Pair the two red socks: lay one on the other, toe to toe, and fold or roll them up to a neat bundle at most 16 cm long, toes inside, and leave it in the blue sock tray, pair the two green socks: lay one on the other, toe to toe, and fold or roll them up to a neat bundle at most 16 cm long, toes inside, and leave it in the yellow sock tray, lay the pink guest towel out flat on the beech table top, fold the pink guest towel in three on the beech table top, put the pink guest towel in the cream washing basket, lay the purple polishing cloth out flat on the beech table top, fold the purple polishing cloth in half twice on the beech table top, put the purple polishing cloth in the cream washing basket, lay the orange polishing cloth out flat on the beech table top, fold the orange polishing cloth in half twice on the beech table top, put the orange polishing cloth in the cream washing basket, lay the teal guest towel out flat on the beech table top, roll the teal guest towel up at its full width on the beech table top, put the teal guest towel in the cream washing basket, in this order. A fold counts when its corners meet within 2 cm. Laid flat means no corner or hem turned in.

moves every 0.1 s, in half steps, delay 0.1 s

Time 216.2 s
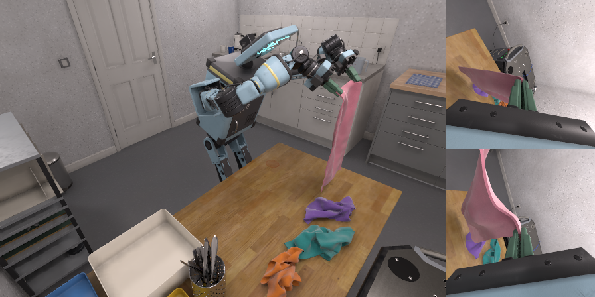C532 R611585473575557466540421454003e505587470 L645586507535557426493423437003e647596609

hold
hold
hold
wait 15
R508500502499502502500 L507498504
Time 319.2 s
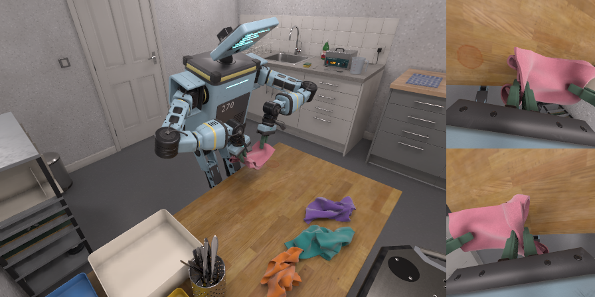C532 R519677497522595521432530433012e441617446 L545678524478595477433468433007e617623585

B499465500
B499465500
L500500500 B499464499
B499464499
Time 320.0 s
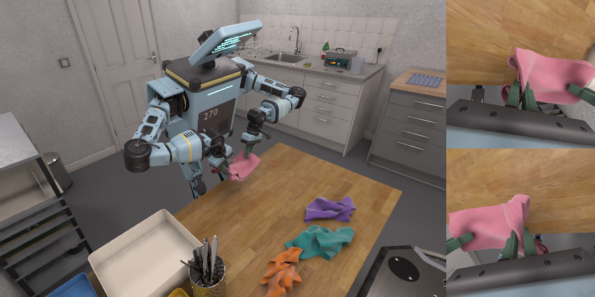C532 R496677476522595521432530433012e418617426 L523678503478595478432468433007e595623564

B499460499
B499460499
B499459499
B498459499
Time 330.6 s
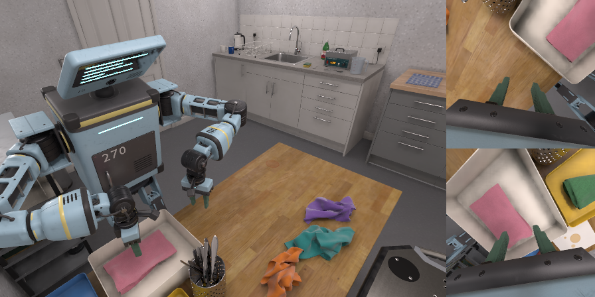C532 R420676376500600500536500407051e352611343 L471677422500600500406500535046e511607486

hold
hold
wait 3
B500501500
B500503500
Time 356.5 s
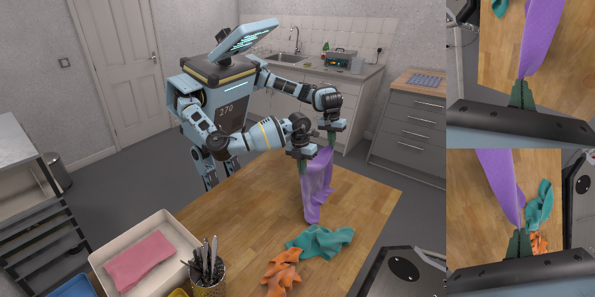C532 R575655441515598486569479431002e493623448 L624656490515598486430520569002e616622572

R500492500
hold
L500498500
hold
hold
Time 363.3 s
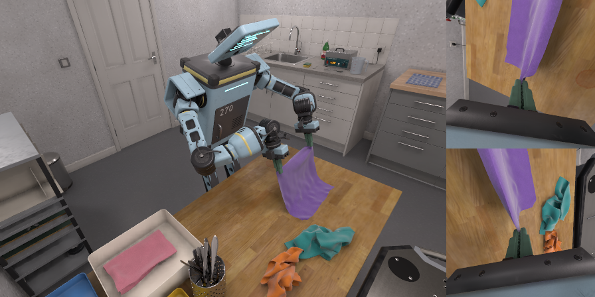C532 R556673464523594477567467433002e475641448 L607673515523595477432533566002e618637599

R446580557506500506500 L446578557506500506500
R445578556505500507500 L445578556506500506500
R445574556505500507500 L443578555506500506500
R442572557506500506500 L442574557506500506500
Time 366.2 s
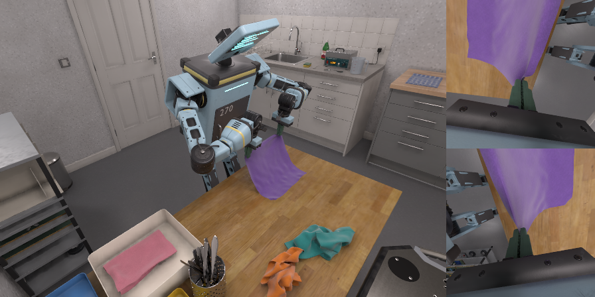C532 R525674501492599508571511430002e475636445 L576675553491599508429488569002e620633614

R486420513508500509500e517410478 L487422511509500508500e520436481
R489422512508500509500e513418485 L487424511508500509500e516440484
R491426511509500508500 L490428510508500509500e513440489
R493434512509500508500 L492436509508500509500
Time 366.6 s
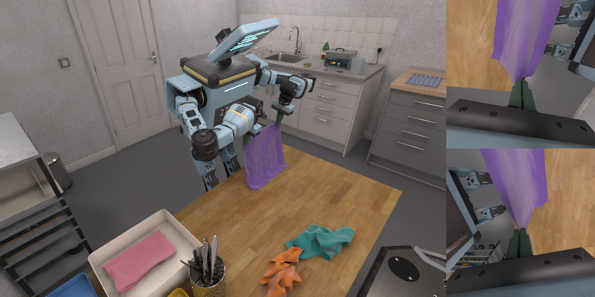C532 R522655504485598514570520431002e479617440 L573655556485598514430479568002e624619610

R492444509508500509500 L491444508509500508500
R494454506508500509500e504460498 L492454507509500508500e505464491
R496466502508500507500e498454496 L495466504509500508500e504460498
R499480502504500505500 L499480502
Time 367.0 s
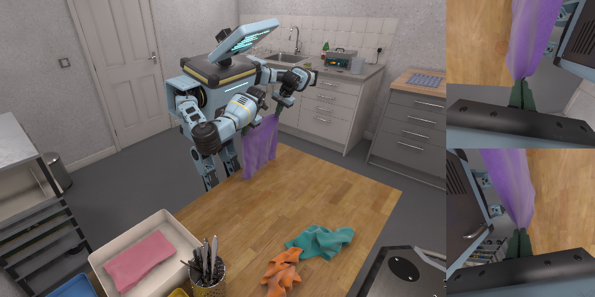C532 R521643506480596520568528433002e481609440 L571644558479596521432471567002e626610607

R500494500 L500494500501500503500
hold
hold
hold
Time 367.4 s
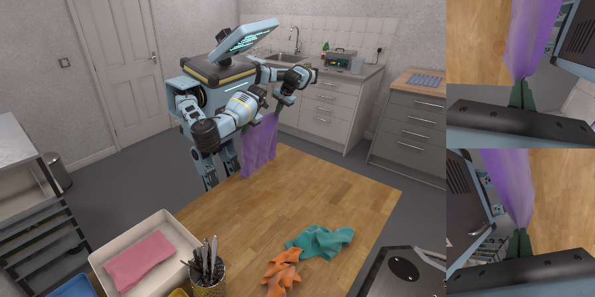C532 R521642506478595521568530433002e481605440 L571642558477595522432469567002e626607608

hold
hold
hold
hold
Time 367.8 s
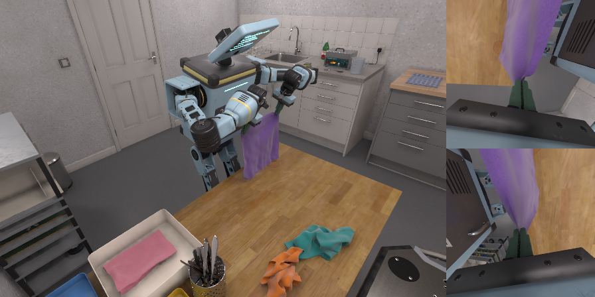C532 R521642506478595521568530433002e481605440 L571642558478595522432469567002e626607608

hold
hold
hold
hold
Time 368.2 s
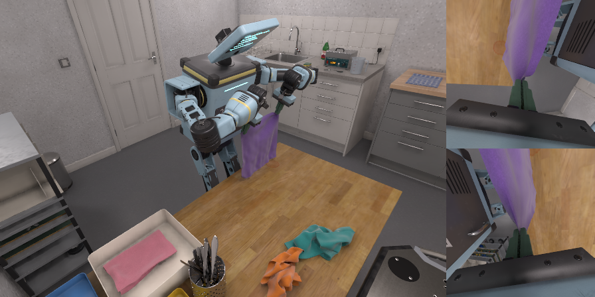C532 R521642506478595521568530433002e481606440 L571642558478595522432469567002e626607608

hold
hold
hold
hold
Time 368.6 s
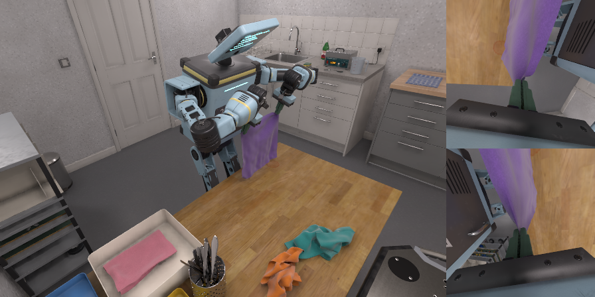C532 R521642506478595521568530433002e481606440 L571643558478595522432469567002e626607608

hold
hold
R500502500 L500502500
R502518504498500499500 L502516501499500497500
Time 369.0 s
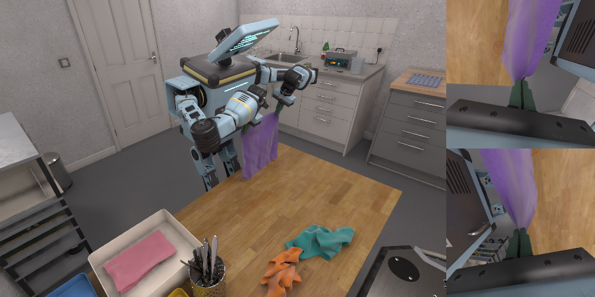C532 R521642506478595521568530433002e481606440 L571643558478595522432469567002e626607608

R507532504498500496500 L507530500498500496500
R522534490496500495500 L521534487496500495500
R541526473496500495500 L539528469496500495500
R554522459496500495500 L555524458496500495500
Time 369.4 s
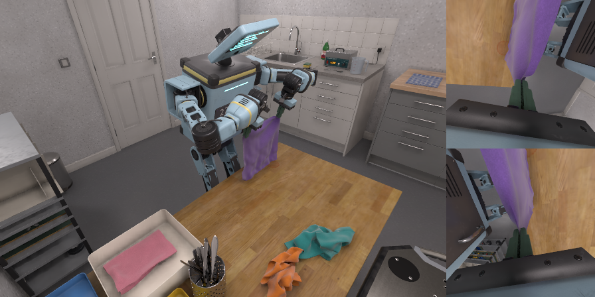C532 R524647505480596519568527432002e482608440 L574648556480596520431472567002e626609609

R560522452496500495500 L562522453494500494500
R561528450494500494500e510502503 L560528452494500494500
R561536447494500494500 L558536448494500494500
R557542445494500494500 L552544447496500495500e499510478
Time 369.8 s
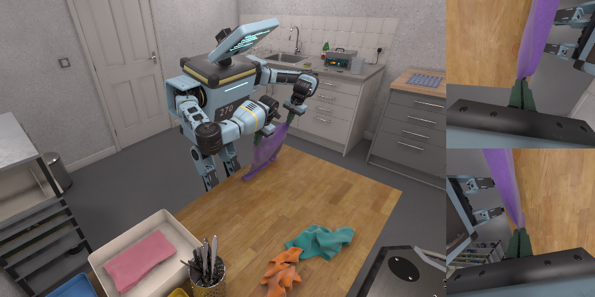C532 R537653495484597516569523432002e484610441 L587654546483597516430477568002e625612607

R555550444496500495500 L550552446496500495500
R553560448494500494500 L549562447494500494500
R548566454494500494500 L545566454494500494500
R530542471 L528542472
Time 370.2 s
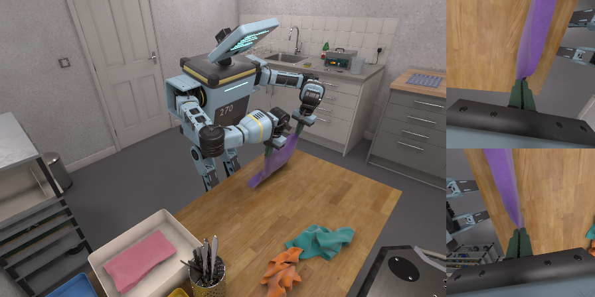C532 R548665483487598512570518431002e486614443 L598666535486598514430481569002e625616602

L509514489
R502500501
hold
hold
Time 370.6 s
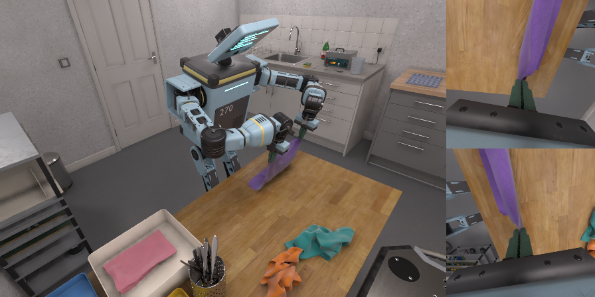C532 R551668481488599511570516431002e487616443 L600669532488598512430483569002e624618600

hold
hold
hold
hold
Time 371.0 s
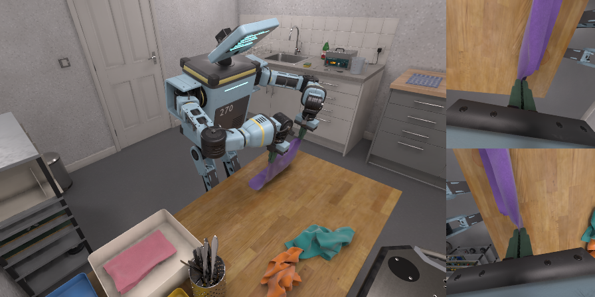C532 R551668481488599511570516431002e487616443 L600669532488598512430483569002e624618600

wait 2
R521532480498500496500 L524530479497500498500
R544564461494500494500 L545560459494500494500
R553584452494500494500 L552580449494500494500
R554580450493500492500e524526518 L553580448492500493500
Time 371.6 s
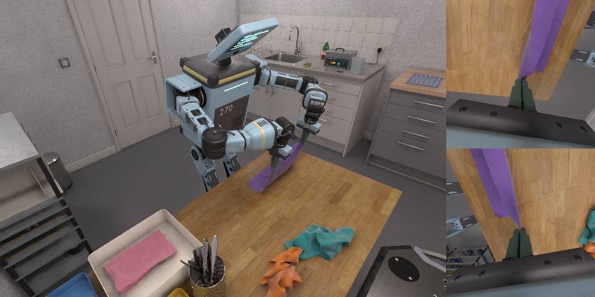C532 R555675477490599509570514430002e489619445 L605676528489599511429485569002e623620598

R550580453493500492500 L551580451492500491500
R549578452493500492500 L550578453492500491500
R547580451493500492500 L549580455493500492500e484526463
R547580451491500492500 L548578456492500493500
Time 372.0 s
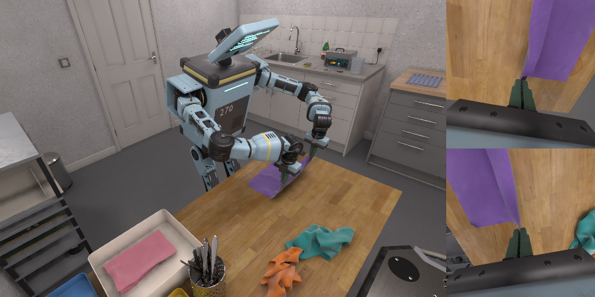C532 R566692467494600505571508430002e495625450 L616693517494600506429492570002e620627590

R545576454491500492500 L545574459491500492500
R540564459493500492500 L540566463492500491500
R534558464493500492500 L532560468493500492500
R530554471492500491500 L528556472493500492500
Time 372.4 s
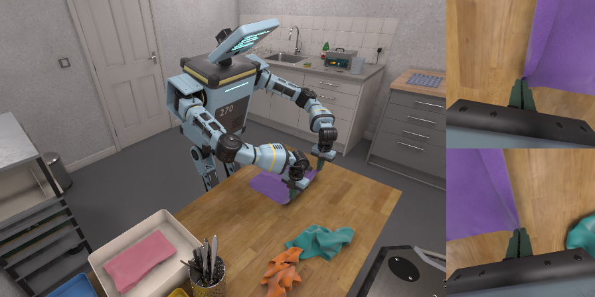C532 R574706458498600501571502430002e502632457 L624706509498600501429498570002e616633582

R525548480491500492500 L523550476493500492500
R518542485492500493500 L518542480492500493500
R512528491493500492500 L511528488491500492500
R505518496495500493500 L504518493492500493500
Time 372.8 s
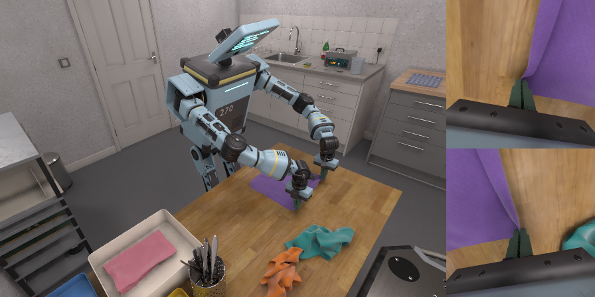C532 R580717452503600496571495430002e507636464 L630718504503600497429504570002e612638576

R501510498496500495500 L501510498496500495500
hold
hold
hold
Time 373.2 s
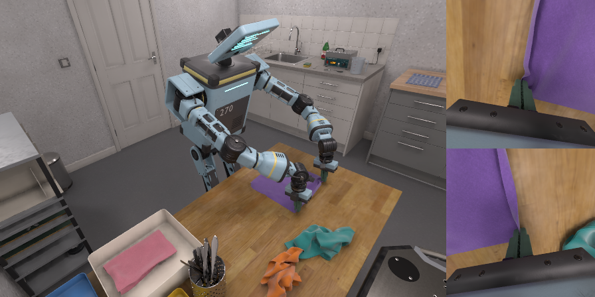C532 R581721451508599492571489430002e506638464 L631721503507599493429510570002e611639577

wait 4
R500498496495500497514 L503498499496500495514
R501496494491500492524e485490482 L505496499492500491524
R502496492488500489500 L509498496488500489500
R506498494489500487500 L508498493488500489500
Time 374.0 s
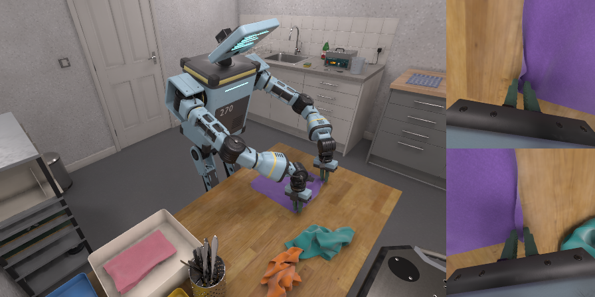C532 R581720451510599489570485430021e504637463 L631721502510599490429514569019e612639579

R504502498493500492500 L505500496492500493500
L502500497
Le502494497
hold
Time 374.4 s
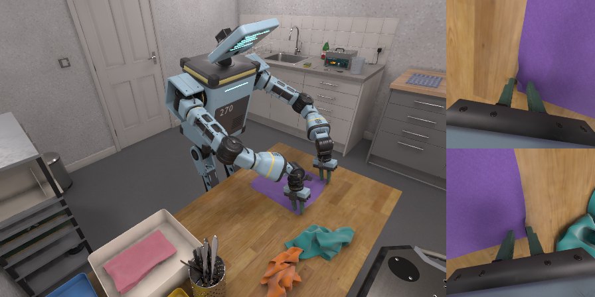C532 R582720450516597484569477431026e502637460 L633721501516598484430522568026e613639581

hold
R500500500
R501500498 L502500501
R508498491496500495500 L514500499496500495500
R513498482492500493500 L525500496493500492500
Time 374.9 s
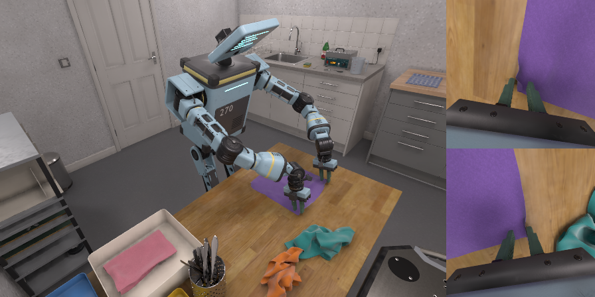C532 R582720450516597484569477431026e502637460 L632721501515598484430522568026e613639581

R517500478494500494500 L527500490494500494500
R522500478 L523500481
R523500476 L522500478
R523500476 L525500477
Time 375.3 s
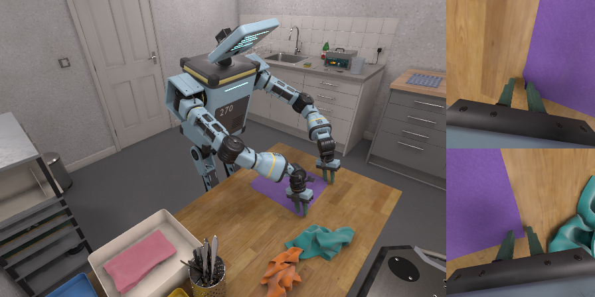C532 R585720446520596480568472432026e504637462 L638721499519596481431527567026e613639580

R524500475 L526500476
R525500477 L524498475
R520498481 L518496480
R511494488 L511494488
